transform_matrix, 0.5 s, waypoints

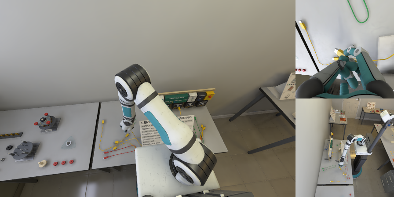R 422 299 922, 17 22 -96, -91 -35 -24, 21, tips 0 32 88, 11 -7 144, -2 -9 125, -11 9 145, 17 5 104. Base. Camera 15 179 1848, 59 -9 -80, -14 -99 0
matrix: 0.391 -0.906 0.165 0.422 -0.909 -0.352 0.221 0.299 -0.142 -0.237 -0.961 0.922; gripper: 0.021; thumb: 0.000 0.032 0.088; index: 0.011 -0.007 0.144; middle: -0.002 -0.009 0.125; ring: -0.011 0.009 0.145; little: 0.017 0.005 0.104
base: 0.000 0.000 0.000

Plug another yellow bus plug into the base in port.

matrix: 0.054 -0.979 0.195 0.483 -0.994 -0.034 0.103 0.240 -0.094 -0.200 -0.975 0.937; gripper: 0.019; thumb: 0.000 0.029 0.100; index: -0.005 0.003 0.133; middle: -0.012 -0.017 0.107; ring: 0.003 -0.003 0.133; little: 0.020 0.006 0.094
